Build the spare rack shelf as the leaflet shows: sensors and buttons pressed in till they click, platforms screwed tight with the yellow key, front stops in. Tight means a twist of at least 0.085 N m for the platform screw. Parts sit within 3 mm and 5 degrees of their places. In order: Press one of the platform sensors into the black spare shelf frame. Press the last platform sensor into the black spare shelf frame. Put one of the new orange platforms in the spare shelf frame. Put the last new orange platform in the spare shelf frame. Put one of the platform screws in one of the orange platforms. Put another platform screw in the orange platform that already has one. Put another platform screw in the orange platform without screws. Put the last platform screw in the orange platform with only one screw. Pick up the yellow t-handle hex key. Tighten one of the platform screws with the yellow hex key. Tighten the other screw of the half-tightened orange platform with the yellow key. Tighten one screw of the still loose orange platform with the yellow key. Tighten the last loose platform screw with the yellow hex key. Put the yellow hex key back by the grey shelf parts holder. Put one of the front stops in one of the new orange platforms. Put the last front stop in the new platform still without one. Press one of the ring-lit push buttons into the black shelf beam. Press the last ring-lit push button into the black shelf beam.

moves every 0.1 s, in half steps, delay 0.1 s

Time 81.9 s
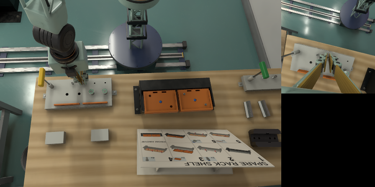C571 R444700335500600500599500517008e457502367

R504424499
R523418493502502498500
R548422487502504498500
R576444477
R595466471502504498500
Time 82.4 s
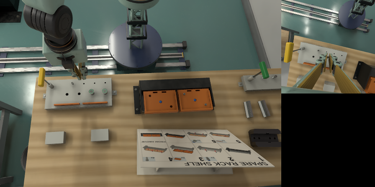C571 R448682334500600499599500516008e465488376

R606486467
R608494467502502498500
R608498469500502498500
R608500467
R608502467499502496500
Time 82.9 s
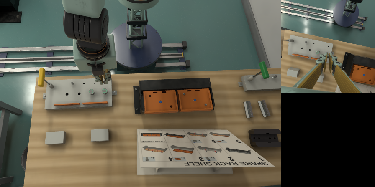C571 R474677327498600501599502513008e485485374

R606500467499504496500
R606500467
R608500469499502496500
R608502467499502496500
R606502467
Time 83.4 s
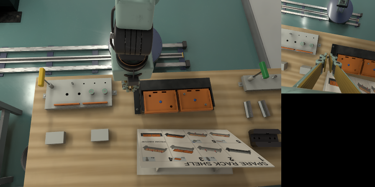C571 R502677319499600501599501511008e505486370

R606502467501502496500
R608502467498502498500
R608504467498502498500
R606506469498502498500
R591516471499504496500
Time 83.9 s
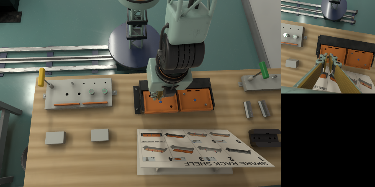C571 R529677310498600501600502509008e524490367

R572530478
R540536486
R513534494
R500524500
R498514500
